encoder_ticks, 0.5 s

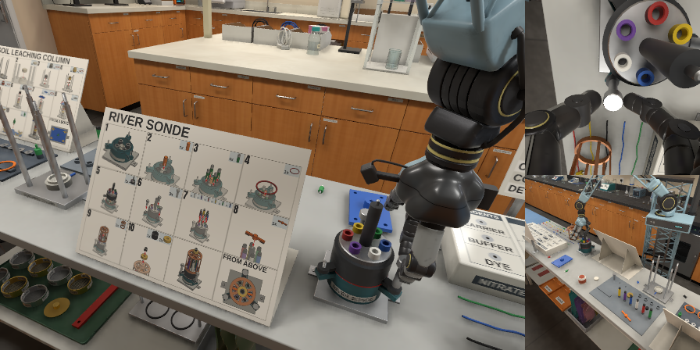R joints 63 47 0 97 0 36 -49, 374 -625 132, 0 0 -100, 97 -24 0, 26, tips 0 -26 176, 30 125 157, 0 23 178, -30 122 159. Torso joints 604. Base. Camera 3 -413 480, 86 6 -51, 11 -99 6
2768,2578,2047,3155,2048,2458,1487,26,0,-26,176,30,125,157,0,23,178,-30,122,159,604,0,0,2048

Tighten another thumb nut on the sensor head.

2768,2578,2047,3155,2048,2458,1488,5,0,-12,171,30,117,164,0,2,171,-30,116,164,604,0,0,2048
